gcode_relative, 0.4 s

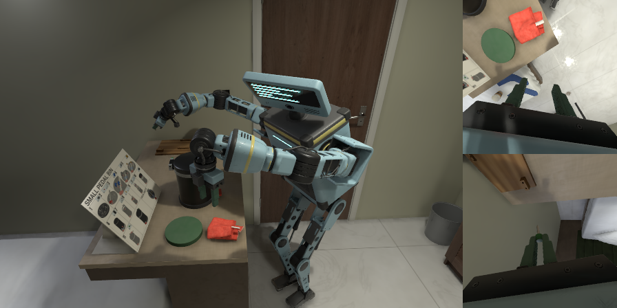R 589 -637 1150, 38 -65 -66, 58 72 -38, 12. L 609 201 1203, 1 1 -100, -30 95 0, 50. Base. Camera 850 872 1773, -39 -78 -50, -88 47 -5

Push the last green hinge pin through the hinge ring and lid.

T1 G91 G1 X0.0 Y0.0 Z0.0 A0.0 B0.0 C0.0 S0.0
M100 (base) 5.2 58.2 -2.2
